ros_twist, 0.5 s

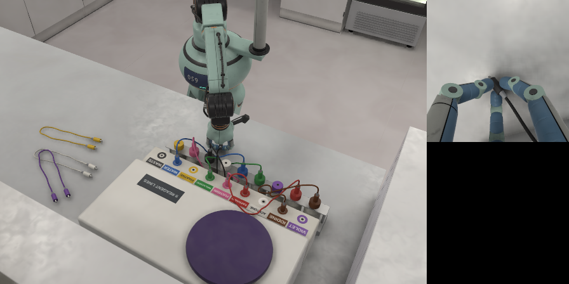R 454 325 23, -27 -12 -95, 87 39 -30, 12, tips 0 -16 145, 12 4 149, -12 4 149. Base. Camera 1342 798 1027, -62 -35 -70, -50 87 1

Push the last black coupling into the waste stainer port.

twist: {linear: {x: 0.000, y: 0.003, z: 0.064}, angular: {x: 0.03, y: -0.06, z: -0.01}}
gripper: {position: 0.000}
thumb: {thumb_x: 0.000, thumb_y: 0.000, thumb_z: 0.000}
index: {index_x: 0.000, index_y: 0.000, index_z: 0.000}
middle: {middle_x: 0.000, middle_y: 0.000, middle_z: 0.000}
cmd_vel: {linear: {x: 0.000, y: 0.000}, angular: {z: 0.000}}
